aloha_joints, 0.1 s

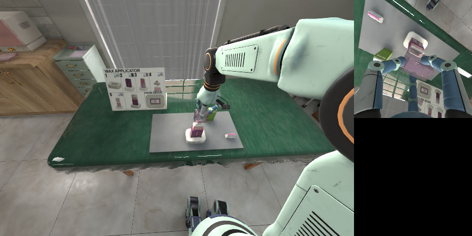R joints -18 11 97 -4 63 -81, 433 137 1028, 0 -1 -100, -19 98 -1, 38, tips 0 -26 146, 24 14 146, -23 14 146. Torso joints 224. Base. Camera 49 220 1464, 60 8 -79, 13 -99 0
[-0.316, 0.186, 1.701, -0.066, 1.093, -1.421, 0.27, 0.000, -0.026, 0.146, 0.024, 0.014, 0.146, -0.023, 0.014, 0.146, 0.224, 0.000, 0.000, 0.000]

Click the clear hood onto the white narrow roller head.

[-0.321, 0.195, 1.718, -0.067, 1.066, -1.415, 0.16, 0.000, -0.012, 0.140, 0.004, 0.004, 0.137, -0.004, 0.004, 0.137, 0.224, 0.000, 0.000, 0.000]
